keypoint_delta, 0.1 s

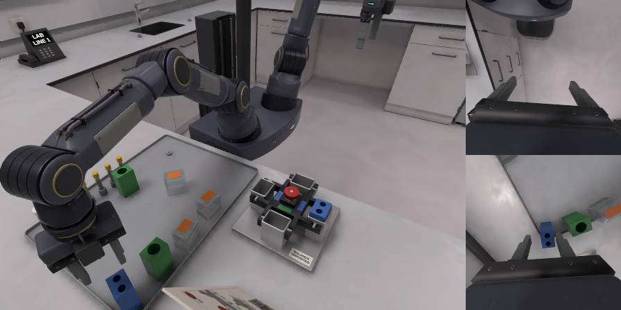R -242 448 253, 0 100 1, 79 -1 61, 51. L 411 245 876, 0 100 0, 63 0 78, 110. Base. Camera 1471, -2 62 78, 100 2 0

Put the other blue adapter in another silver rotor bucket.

R504510476500500498498501501 L500500500 B500500500
